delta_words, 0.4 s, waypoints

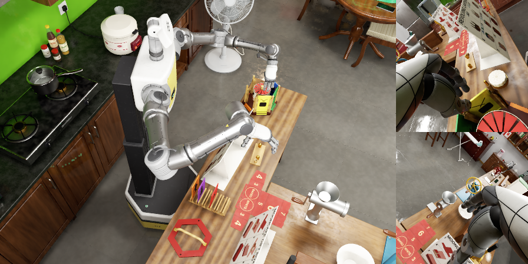R 264 1255 876, 0 100 0, 99 0 -13, 104, tips 9 -10 133, 25 112 135, 6 113 135, -11 113 131. L 441 1665 1598, 0 100 -6, 11 6 99, 14, tips 16 -36 135, 26 -66 136, 7 -66 136, -11 -44 71. Base. Camera 1898, 1 80 60, 100 -1 0

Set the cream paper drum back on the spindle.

R away 1 tipaway 0t500500500i500500500m500500500 L left 1 down 9 away 70 tipaway 3 open 1t500500500i500500500r500500500 B500500500
